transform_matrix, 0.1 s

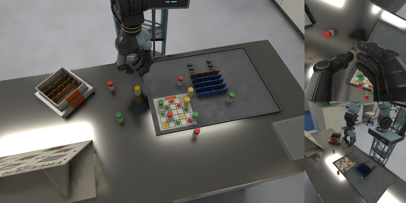R 522 -19 989, 2 -4 -100, -48 88 -4, 5, tips 0 -16 176, 30 13 178, 0 13 178, -30 13 178. Camera 1022 31 1583, -51 2 -86, 4 100 0
matrix: -0.877 -0.481 0.016 0.522 -0.481 0.876 -0.039 -0.019 0.005 -0.042 -0.999 0.989; gripper: 0.005; thumb: 0.000 -0.016 0.176; index: 0.030 0.013 0.178; middle: 0.000 0.013 0.178; ring: -0.030 0.013 0.178

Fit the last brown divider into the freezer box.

matrix: -0.715 -0.698 0.043 0.514 -0.699 0.713 -0.042 0.047 -0.002 -0.060 -0.998 0.986; gripper: 0.006
